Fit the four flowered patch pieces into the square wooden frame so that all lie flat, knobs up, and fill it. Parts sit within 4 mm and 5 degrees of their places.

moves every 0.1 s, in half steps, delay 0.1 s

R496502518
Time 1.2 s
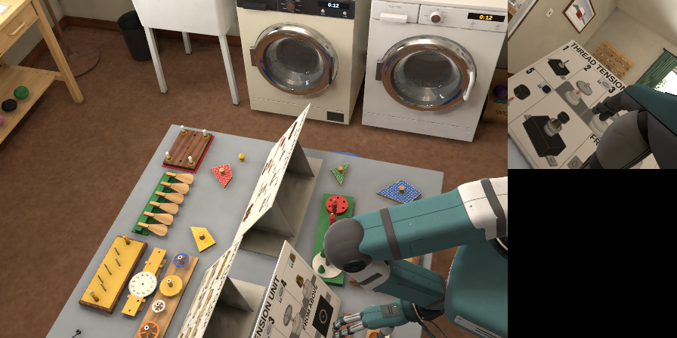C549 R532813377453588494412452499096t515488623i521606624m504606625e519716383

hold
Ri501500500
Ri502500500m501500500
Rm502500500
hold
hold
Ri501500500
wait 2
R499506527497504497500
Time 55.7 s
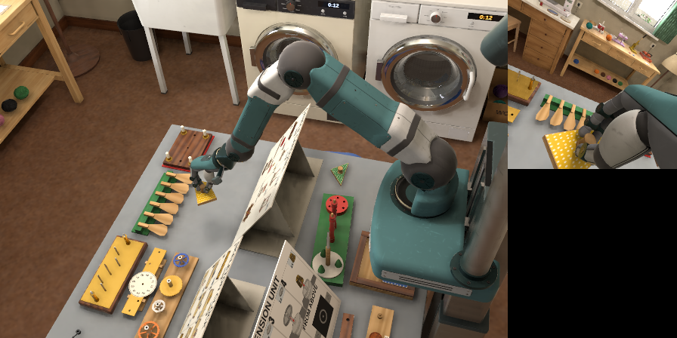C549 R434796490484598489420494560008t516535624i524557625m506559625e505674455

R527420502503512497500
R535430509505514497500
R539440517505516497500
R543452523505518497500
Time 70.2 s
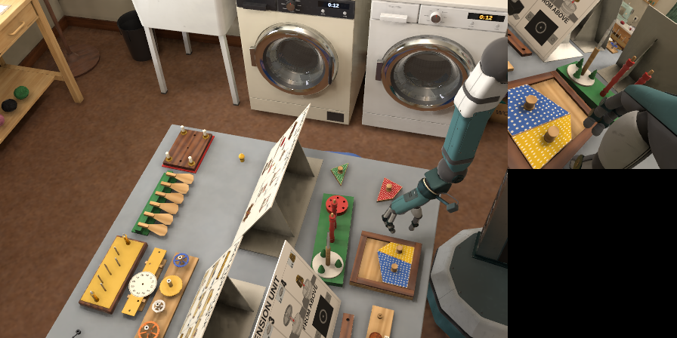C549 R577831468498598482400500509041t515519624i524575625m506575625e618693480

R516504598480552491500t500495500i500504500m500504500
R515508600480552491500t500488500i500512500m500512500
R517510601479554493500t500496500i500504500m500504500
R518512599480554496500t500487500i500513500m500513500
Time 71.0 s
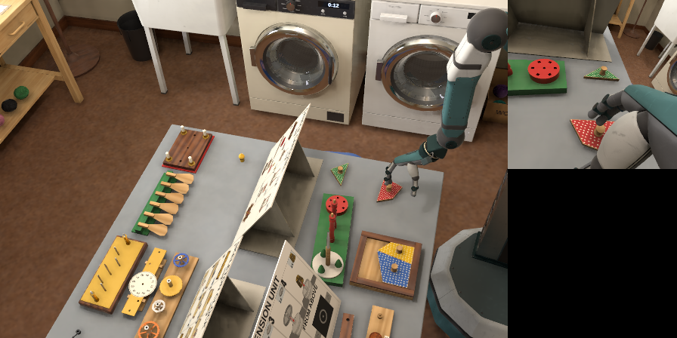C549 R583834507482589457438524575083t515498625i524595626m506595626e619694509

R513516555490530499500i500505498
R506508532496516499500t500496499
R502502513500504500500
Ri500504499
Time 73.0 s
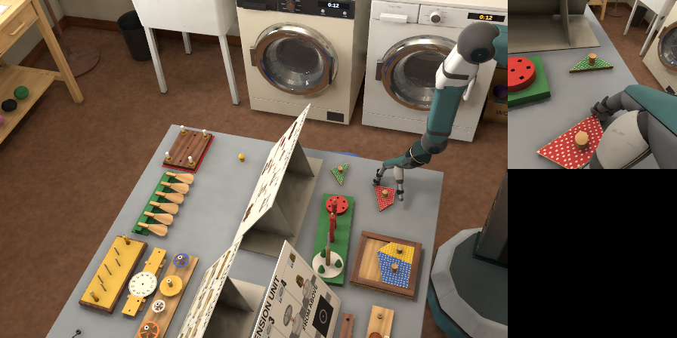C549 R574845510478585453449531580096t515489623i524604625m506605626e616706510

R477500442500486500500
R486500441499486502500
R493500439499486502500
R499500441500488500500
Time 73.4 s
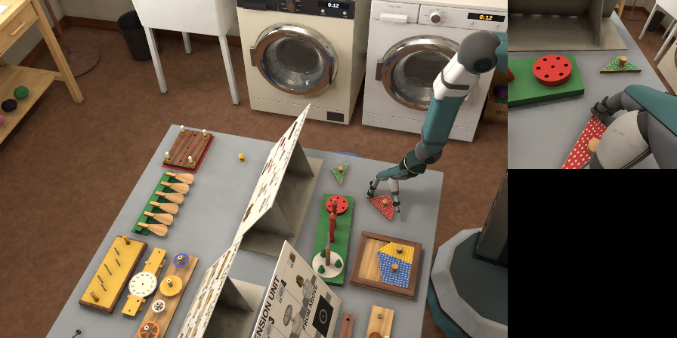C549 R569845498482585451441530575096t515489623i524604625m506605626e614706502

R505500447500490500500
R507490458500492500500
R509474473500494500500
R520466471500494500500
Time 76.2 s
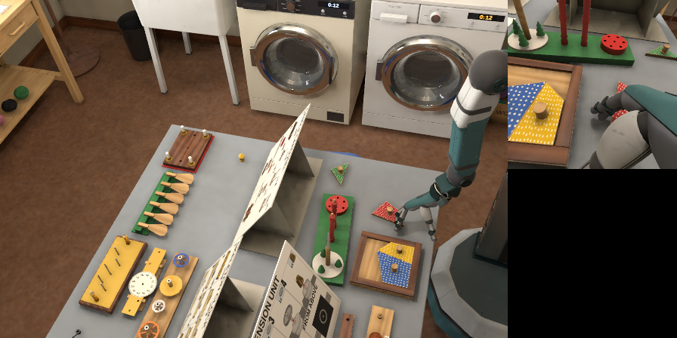C549 R588845469494585448425531559096t515489623i524604625m506605626e615704481

R521500526500506500500
R529500535500508500500
R532500544500510500500
R527500551500514500500
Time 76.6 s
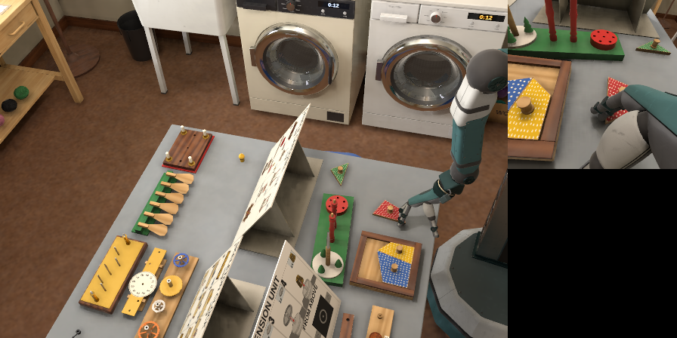C549 R592845474492585448428531562096t515489623i524604625m506605626e614705485

R522500556500516500500
R512500559500516500500
R503500560500516500500
R495502559501516498500
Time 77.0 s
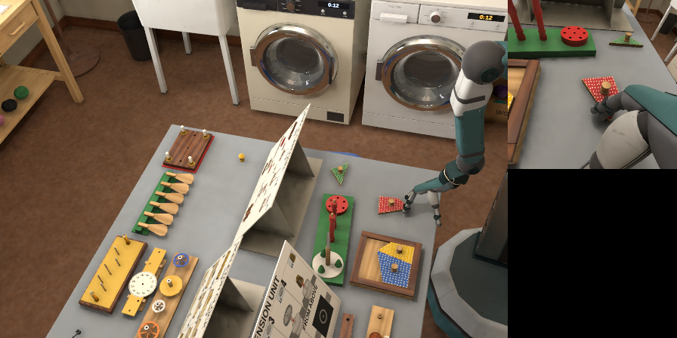C549 R596845485486585449435530569096t515489623i524604625m506605626e614706494

R486502561501516498500
R479500558500514500500
R475498549500512500500
R476496541502508501500i500499500m500501499
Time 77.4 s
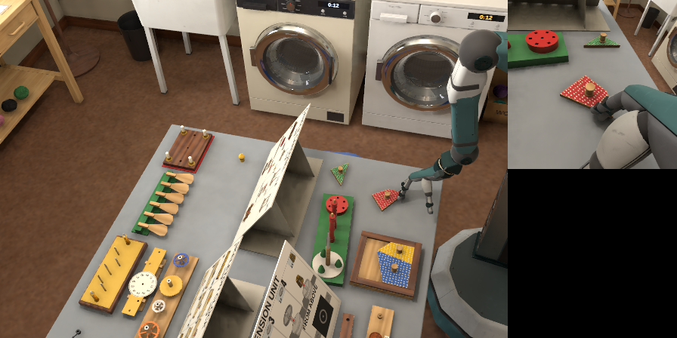C549 R593845498481585451444531577096t515489623i524604625m506605626e615705504

R483484526503502503500t500505501i500497501m500498500
R487472515504498506500t500503501i500496500m500496500
R479474514509494511500t500507501i500492500m500488500
R467482518513490517500t500511500i500492499m500489500
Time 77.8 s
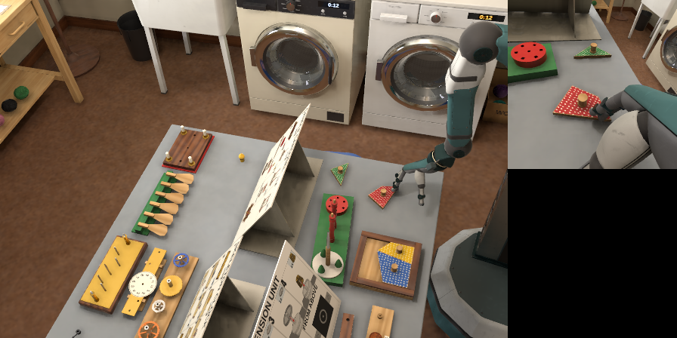C549 R589842504477586453445528578095t515492624i524600626m506604626e616702508

R457490522516488520500t500511500m500489500
R455496521518486521500t500509500i500493499m500488500
R457502522518488521500t500510500i500489500m500488500
R461504521517490518500t500511500i500488500m500488500
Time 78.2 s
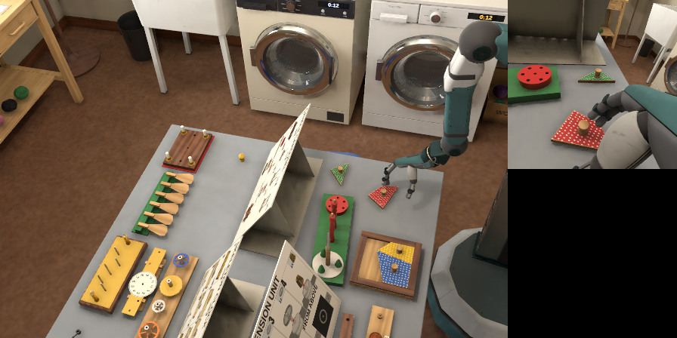C549 R580839508470587461435511575071t515504625i524590625m506589625e616704510

R471506518514492515500t500510500i500489500m500488500
R479508512509494511500t500509500i500488500m500489500
R490506505504498506500t500509500i500495500m500495500
Rt500508500i500494500m500496500
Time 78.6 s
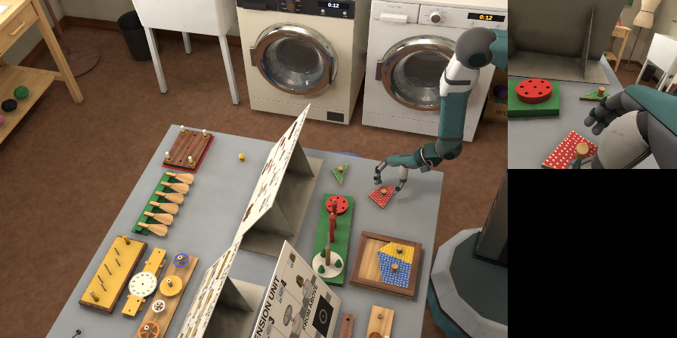C549 R573841512462587467430496571043t515516625i524575626m506573626e615710511

Rt500506499i500495499m500495499
Ri500497500m500498500
R500502500t500507498i500497499m500497499
R499514497t500500501i500501500m500501500
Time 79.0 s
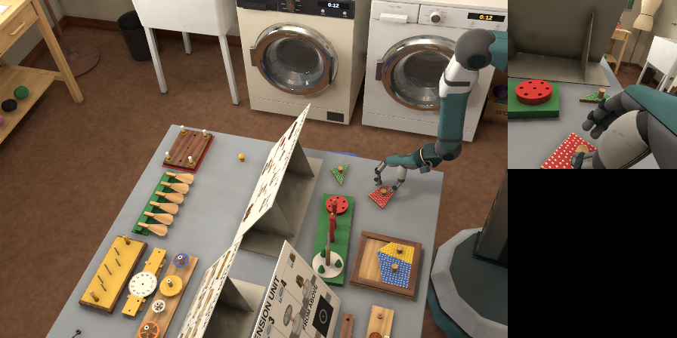C549 R573841512461586468430495571029t515524624i524568625m506568625e615710511

R499528496500498500500t500502501i500496500m500496500
R499532496t500502501
R501526498t500501500i500501500m501500500
R502514501t500506499i500499500m500498500
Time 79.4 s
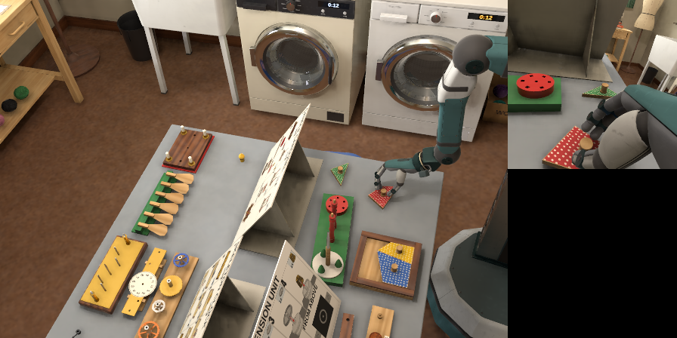C549 R572846512462587468429495570023t515527625i524566625m506565625e615715511

Rt500501500i500501500m500501500
Rt500504499i500497500m500498500
R500500500t500503500i500496500m500496500
Rt500504500i500496500
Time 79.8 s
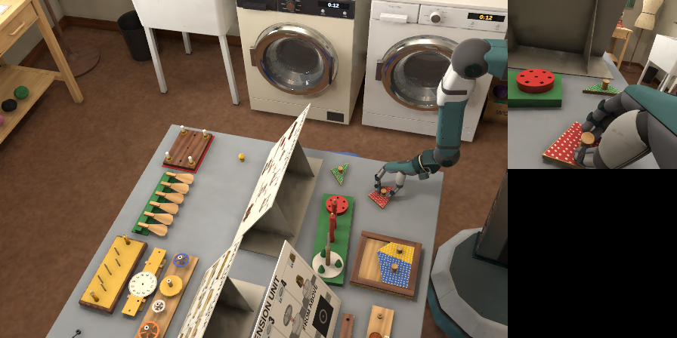C549 R573848512462587468429495570019t515531624i524565625m506565625e615717511

Ri500496500m500495500
Rt500503500i500496500m500496500
Rt500501500i500499500m500499500
Rt500503499
Rt500505499i500498499m500498499
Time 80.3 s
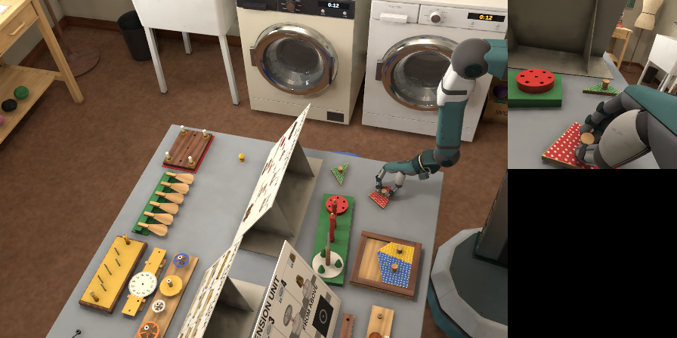C549 R573848512462587468429495570011t515535624i524561625m506560625e615717511

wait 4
R497500501
hold
hold
hold
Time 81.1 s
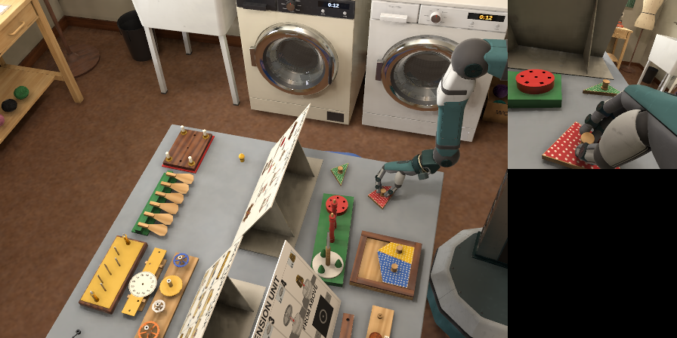C549 R572848512462587468429495571010t515535624i524560625m507560625e615717511

R500498500509490492500
R496498499518480485500
R495498496525470481500
R495496496528466480500
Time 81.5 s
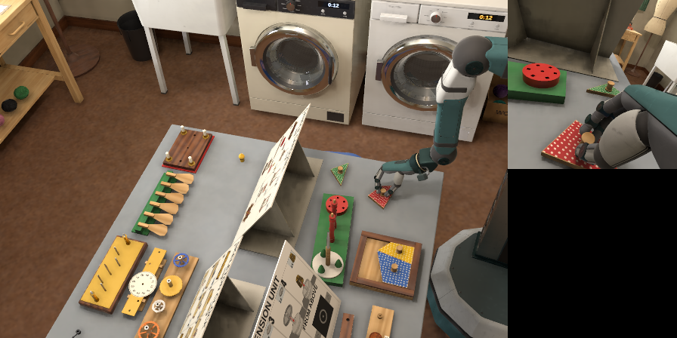C549 R572848512471592472422495563010t515535624i524560625m507560625e615715511

R497496497524470485500
R497494497518476489500
R497478495510486495500
R496458488503494499500
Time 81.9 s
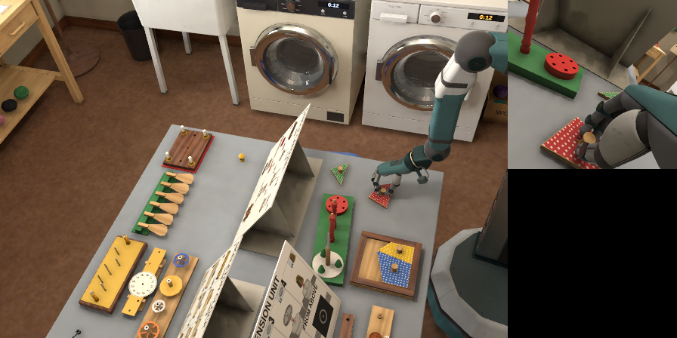C549 R572847512486598484411494544009t515536624i524559625m507560625e615711509

R489454463500492500500
R480462432499486502500
R473474411499482502500
R471484402497480501500
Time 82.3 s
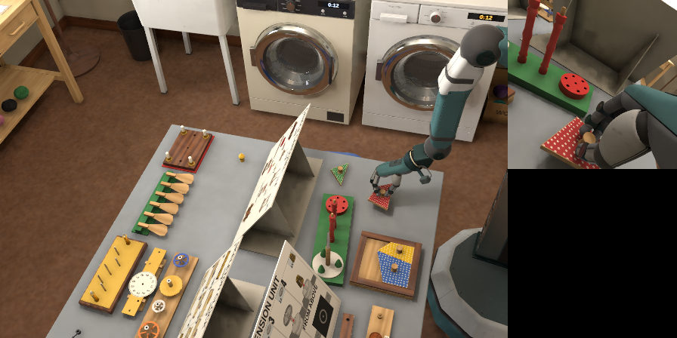C549 R569838502486598483407493537009t515536624i524559625m507560625e615702504

R470490400497480501500
R471494398497480503500
R471498396497480503500t500504499m500497499
R469500395497482503500
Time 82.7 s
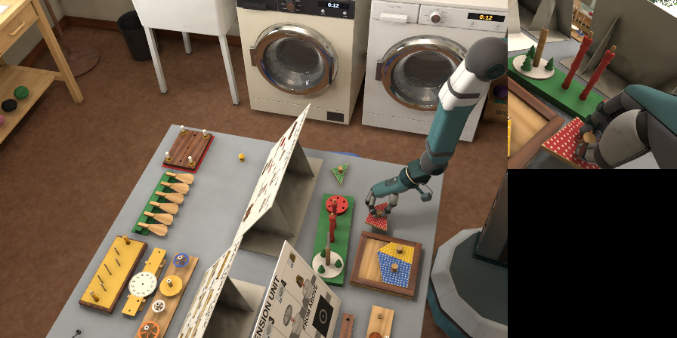C549 R563836480488597480403492522009t515536624i524559625m507560625e615701490

R469500395497482503500m500496499
R471502398497482501500t500505499
R472504400497484501500
R473506405497486503500
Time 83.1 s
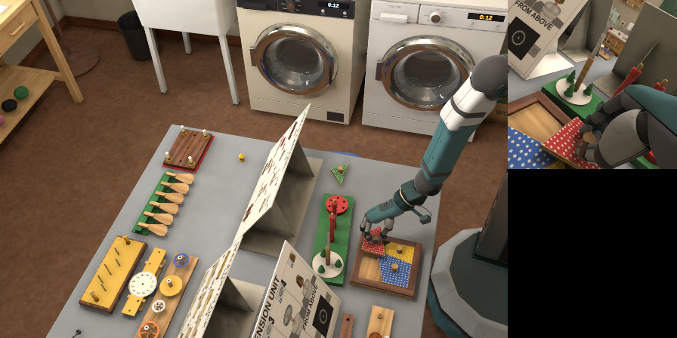C549 R556837458490597477401492509009t516536624i524559625m507559626e615704478

R480508422497488503500
R487506445497492501500
R493504470
R499502489500498500500t500503498
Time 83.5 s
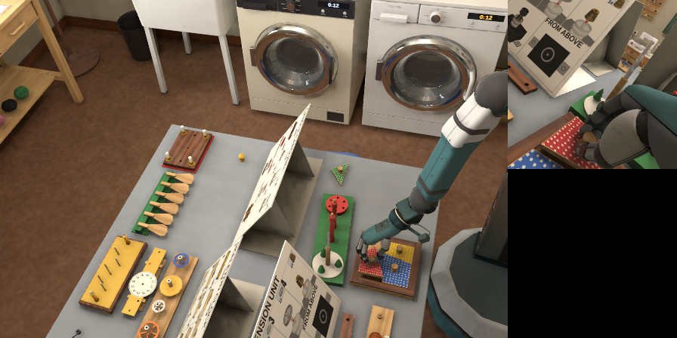C549 R552838443490596474400491502009t516536625i524559625m507559626e616709469

hold
Rt500503499
R500498500497502501500m499497498
R502498501493506502500
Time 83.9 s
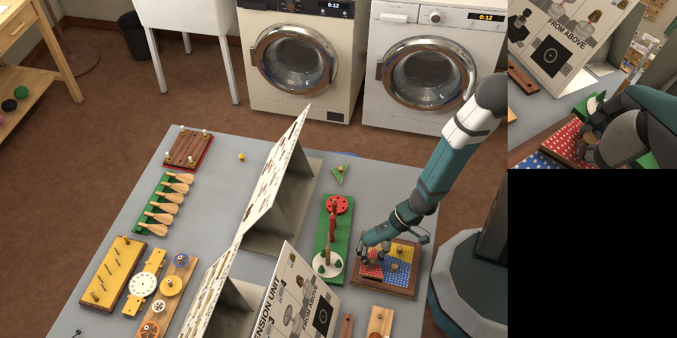C549 R552838443490596474400490501009t516535624i524559625m507559626e617709468

R501500503491508501500
R501506503494506500500
R502512501
R501508503
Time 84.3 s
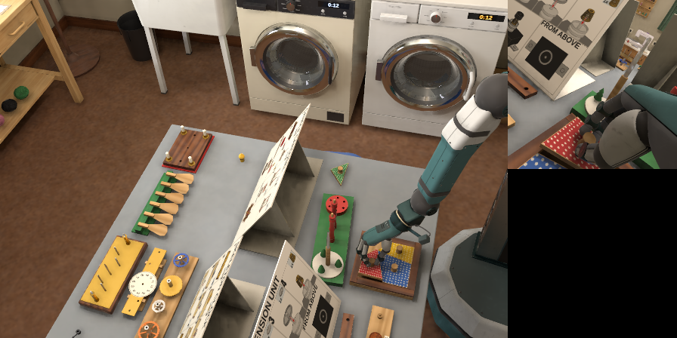C549 R552839443489595470401490507009t516535624i524559625m506559625e616710469

hold
R501502503
R501504503
R497508501503500492500
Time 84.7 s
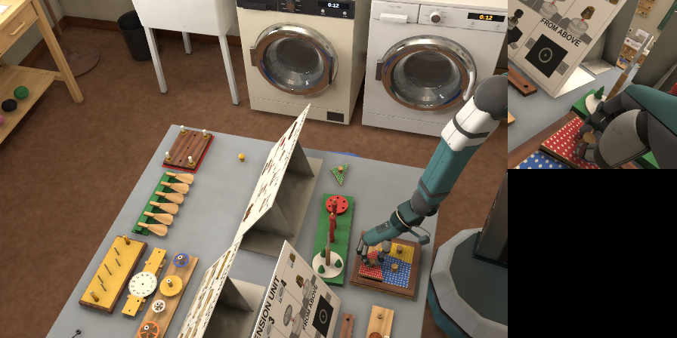C549 R552840443489595471401490507009t516535624i524559625m506559625e616711469

R496512499504500487500
R497510497503500491500
hold
R499500497t500504499m500498500
